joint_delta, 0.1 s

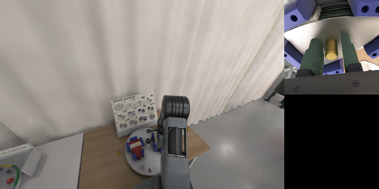R joints 29 35 121 0 24 -104, 392 -184 912, 0 0 -100, 96 -26 0, 30. Torso joints 594. Base. Camera 22 132 1643, 78 -33 -54, -39 -92 0

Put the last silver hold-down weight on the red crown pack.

R502472504500524499500 B500500500
